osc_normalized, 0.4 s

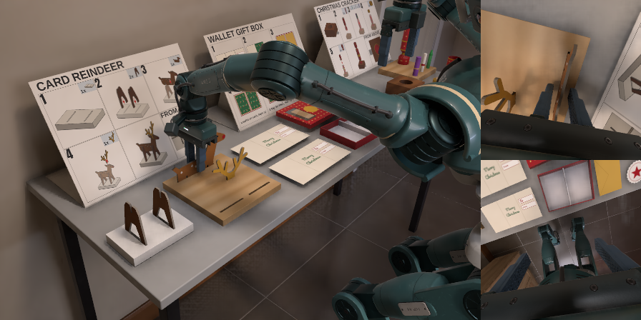R 287 -26 278, 0 0 -100, 0 -100 0, 110. L 506 442 42, 0 0 -100, 99 10 0, 26. Base. Camera -265 964 615, 65 -56 -52, -65 -76 1

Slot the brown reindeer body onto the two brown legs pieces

[0.000, 0.000, 0.000, 0.000, 0.000, 0.000, -1.00, 0.000, 0.000, -0.003, 0.000, 0.000, 0.000, 0.99, 0.000, 0.000, 0.000]
